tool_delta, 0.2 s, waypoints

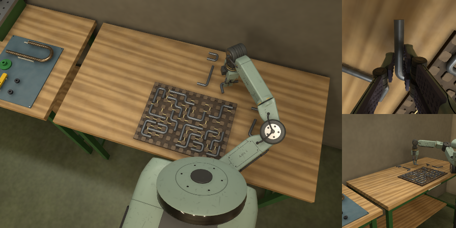R 244 1265 711, 0 100 0, 15 0 -99, 13. Base. Camera 1332, -3 92 39, 100 3 0

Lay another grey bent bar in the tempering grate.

R477517500500500483487 B500501500
